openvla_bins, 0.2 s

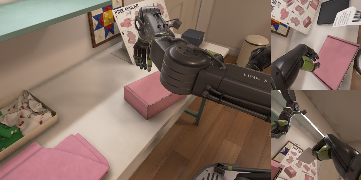R 267 -141 854, -68 -44 59, -3 -79 -62, 0, tips 16 40 124, 22 50 126, 4 53 125, -13 47 122, -28 49 110. L 54 -94 804, 4 93 37, 13 37 -92, 10, tips 15 -34 125, 21 -59 125, 4 -60 125, -13 -60 122, -28 -62 109. Base. Camera 596, 0 -77 -64

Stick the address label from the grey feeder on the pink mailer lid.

119 145 113 127 132 131 0 128 128 128 128 128 128 128 128 128 128 128 128 128 128 128 128 128 128 128 128 128 28 128 128 128 128 128 128 128 128 128 128 128 128 128 128 128 128 128 128
